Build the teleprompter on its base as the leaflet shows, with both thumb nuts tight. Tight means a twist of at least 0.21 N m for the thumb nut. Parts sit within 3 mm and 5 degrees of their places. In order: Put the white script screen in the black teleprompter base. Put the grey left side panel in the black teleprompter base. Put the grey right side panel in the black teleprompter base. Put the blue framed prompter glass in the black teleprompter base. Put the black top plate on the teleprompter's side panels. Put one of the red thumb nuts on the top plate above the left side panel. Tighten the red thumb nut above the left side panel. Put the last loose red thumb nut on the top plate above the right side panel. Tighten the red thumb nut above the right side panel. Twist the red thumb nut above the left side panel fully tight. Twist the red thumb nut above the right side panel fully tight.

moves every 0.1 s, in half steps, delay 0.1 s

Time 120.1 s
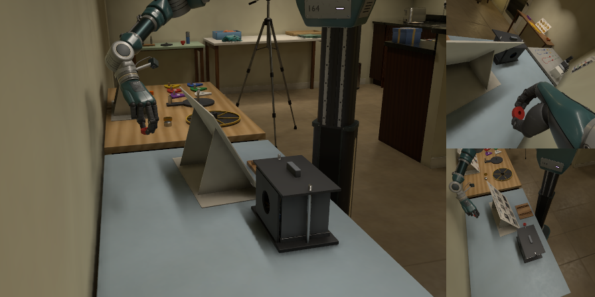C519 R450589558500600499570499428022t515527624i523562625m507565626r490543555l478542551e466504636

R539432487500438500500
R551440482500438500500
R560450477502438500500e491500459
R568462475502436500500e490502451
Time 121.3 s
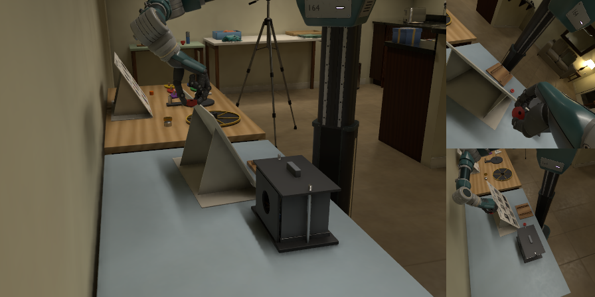C519 R486569544500600500588500548022t515527624i524562625m506565626r490543555l478542551e463508606

R578492474502438500500e512506421
R576492474500440500500e516502419
R578492474500440500500e517486414
R578492472500440500500e521468406
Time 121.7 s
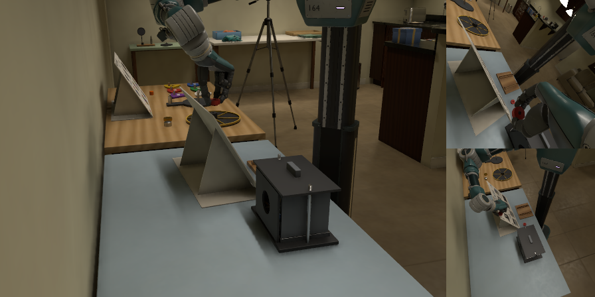C519 R502568539501600500559500581022t515527624i524562625m506565626r490543555l478542551e466508589

R576494472500440500500e527460404
R576502472500440500500e535456403
R576510474500438500500e545464402
R570524476500438500500e549480412
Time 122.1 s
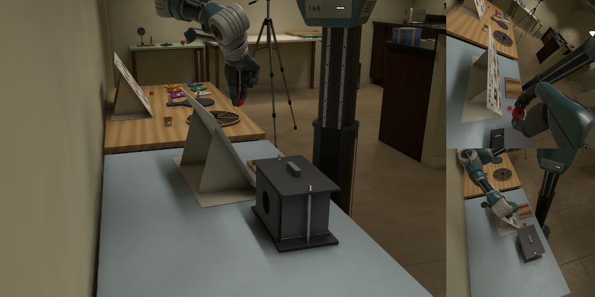C519 R517568533501600500519499598022t515527624i524562625m506565626r490543555l478542551e473500569

R565538479500440500500e554490420
R551554484500440500500e555500430
R537564487498440500500
R523572492498444500500
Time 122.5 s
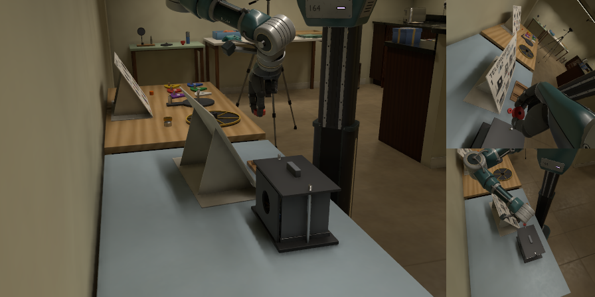C519 R528577529501600501476499597022t515527624i524562625m506565626r490543555l478542551e484500555

R514576497498450500500
R506560500500464502500
R504530502
hold
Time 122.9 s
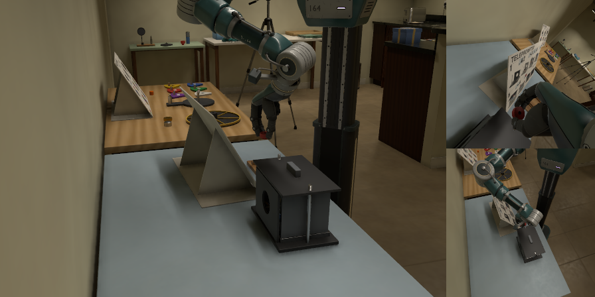C519 R530590528500600501448499585022t515527624i524562625m506565626r490543555l478542551e489506551

Rt500511497i499495498m500493497
hold
B501503499
B505511496
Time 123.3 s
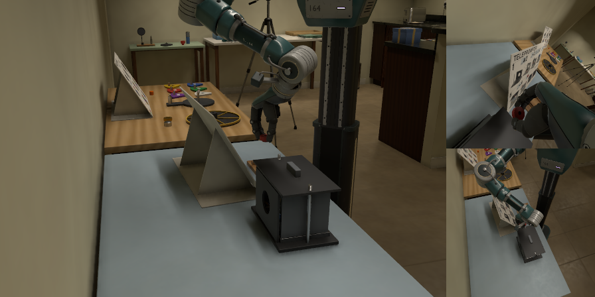C519 R530590528500600501448500585022t515526624i524561625m507565625r490543555l478542551e489506551

B511523492
B517536488
B522547484
B526554481
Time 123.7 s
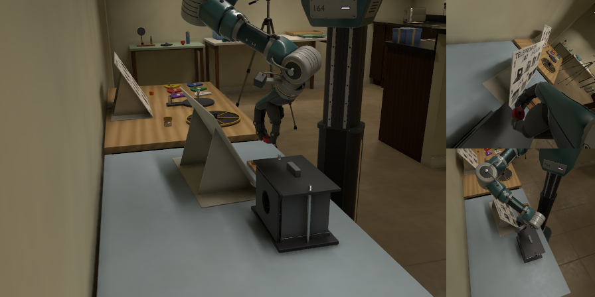C519 R534590520500600500450500587022t515526624i524561625m507565625r490543555l478542551e496506541

B529559480
B530560479
B529559479
R500500502 B527555480
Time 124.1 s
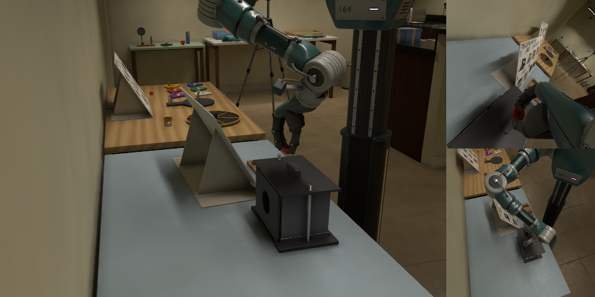C519 R544590500500600501455500589022t515526624i524561625m507565625r490543555l478542551e506506524

B523549483
B519540486
B514528490
B508516494
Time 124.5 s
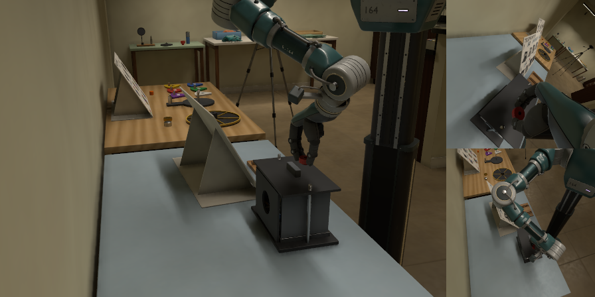C519 R551590484500600501459499591022t515526624i524561625m507565625r490543555l478542551e513506512

hold
hold
hold
hold
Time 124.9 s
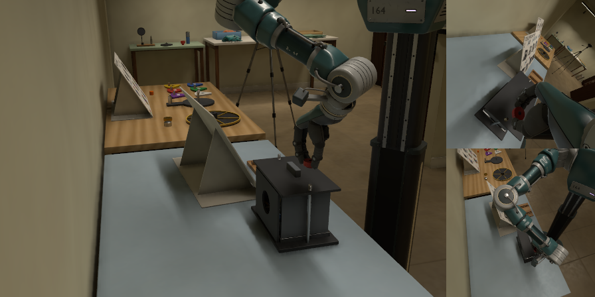C519 R551590483500600500460500592022t515526624i524561625m507565625r490543555l478542551e513506511

hold
hold
hold
hold
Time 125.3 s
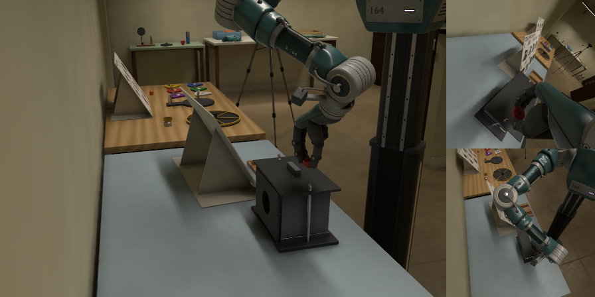C519 R551590483500600501460500592022t515526624i524561625m507565625r490543555l478542551e513506511

hold
R510512495
R515522491498498500500
R515520491
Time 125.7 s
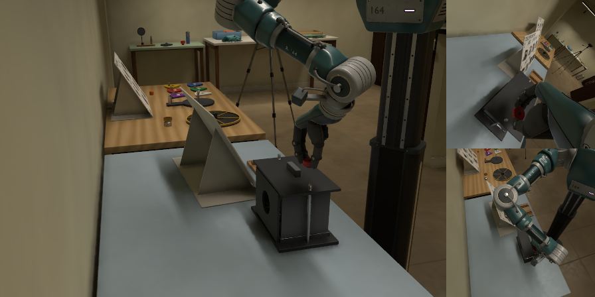C519 R551592482500600500460500592022t515526624i524561625m507565625r490543555l478542551e515508510

hold
hold
hold
hold
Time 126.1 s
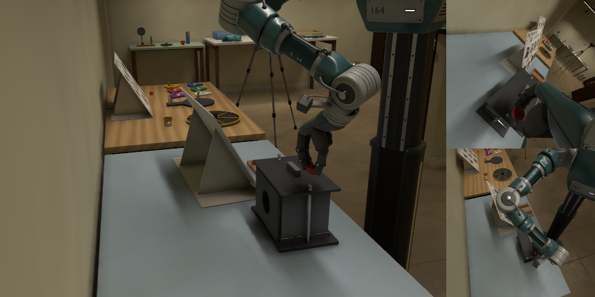C519 R553593481500600500459500591022t515526624i524561625m507565625r490543555l478542551e515508509

hold
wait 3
R502500502t500513497i499496499m499494498
hold
hold
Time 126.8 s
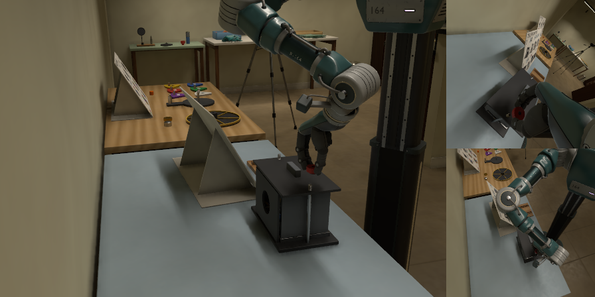C519 R553593481500600500459500591022t515526624i523562625m506565625r490543555l478542551e515508509

hold
R496518498500500502500
R490534497
R492534499
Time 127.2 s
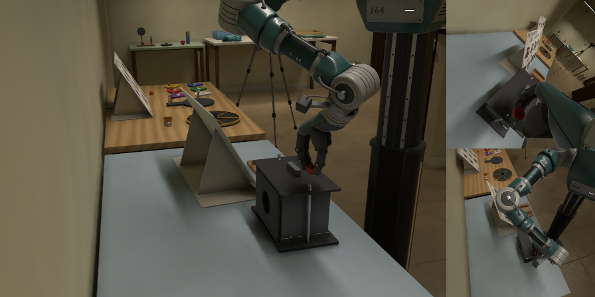C519 R552596481500600500459500591022t515527624i523562625m506565625r490543555l478542551e516510509

R500522500
R504512502
R504508504
R504504502
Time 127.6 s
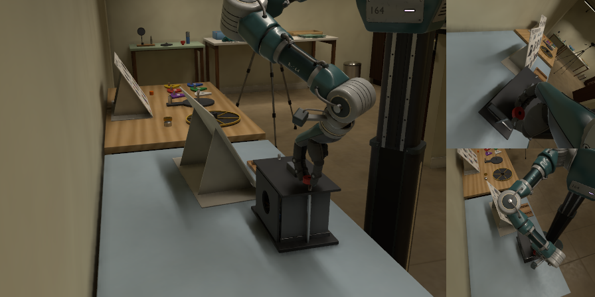C519 R551600481500600500459500591022t515527624i523562625m506565625r490543555l478542551e516512509

R504504502
R504506502t500514496i500494498m500493497
R504508502t500516496m500492497
Rt500517495i499493498m500491497
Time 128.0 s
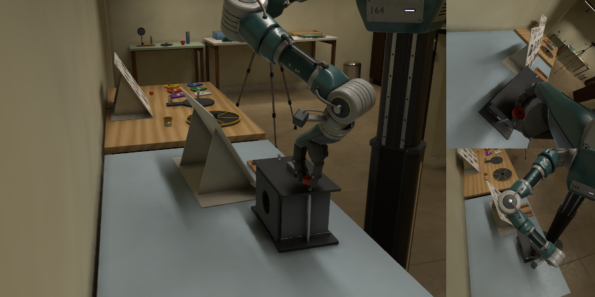C519 R551600481500600500459500591022t515527624i524562625m506565625r490543555l478542551e516512510

hold
hold
R504506498502500500500
R506504496
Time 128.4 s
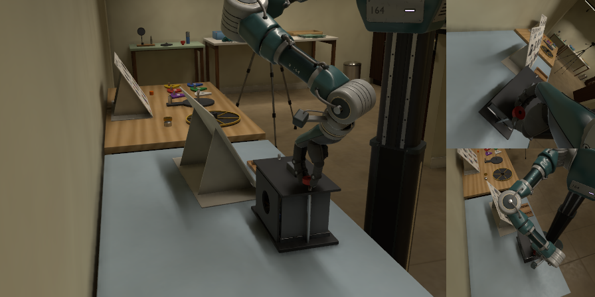C519 R551601481500600500459500591021t515527624i524562625m506565625r490543555l478542551e517512509

R506504496502500500500
R506506496
hold
R504506498
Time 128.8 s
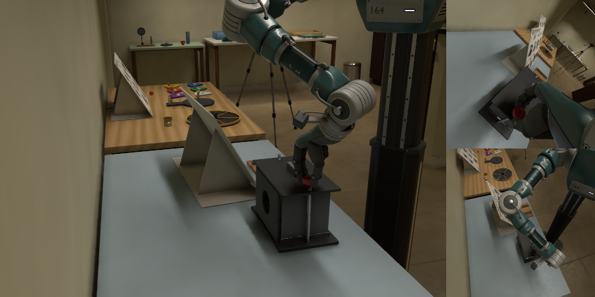C519 R551601481500600501459499591021t515528623i524562625m506566625r490543555l478542551e517513509

R502506500
hold
R504504502
R506504502
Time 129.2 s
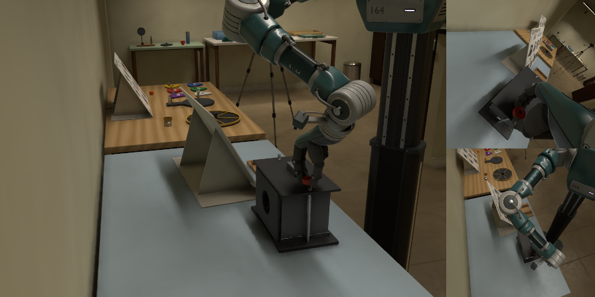C519 R551601481500600501459499591021t515528623i524562625m506566625r490543555l478542551e517513509

R508506501
R508506499
Rt501515497i499491498m500489496
R506506498
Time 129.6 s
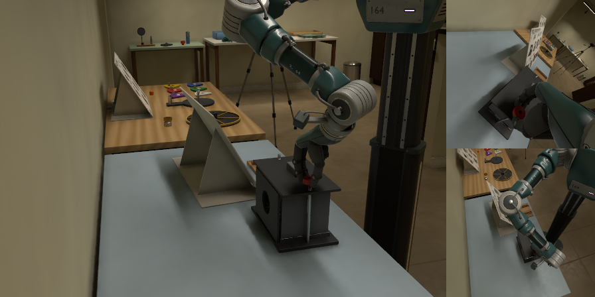C519 R551601481500600501459499591021t515528623i524563625m506566625r490543555l478542551e517513509

hold
R504510498
R504510500
hold
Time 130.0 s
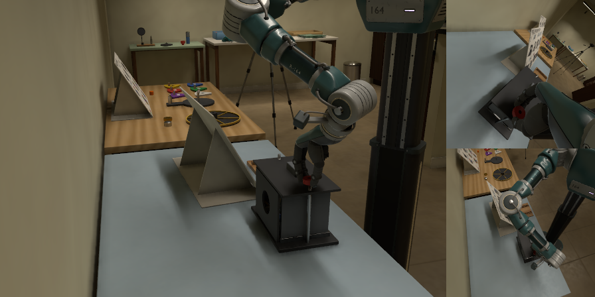C519 R551601481500600501459499591021t515528624i524562626m507566625r490543555l478542551e517513509

Rt500514496i498494498m499492497
Rt500512497i499496498m499493498
hold
hold
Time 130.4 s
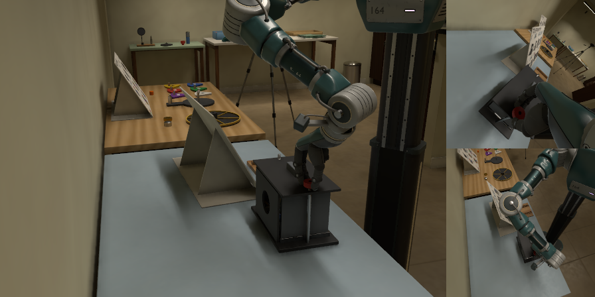C519 R551602481500600501459499591022t515527625i524562625m506565625r490543555l478542551e517513509

R502502500
R502506500
R504508500
R504506502500508500500
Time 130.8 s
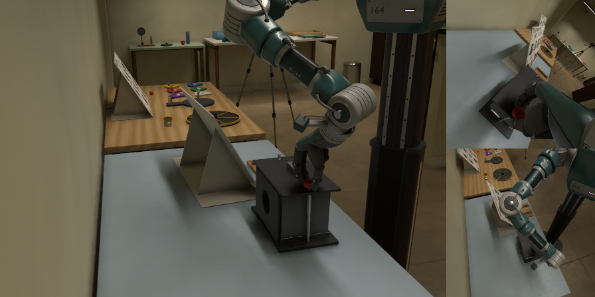C519 R551603481500600501459499591022t515527625i524561625m506565626r490543555l478542551e518514509

R504506502500546500500t501513497i499495499
R504504502500590500500t501515496i499494499m500492497e482520531
R504504502498616500500t501516495i498493498m500491496
R504504502498622500500t501517495m500490496
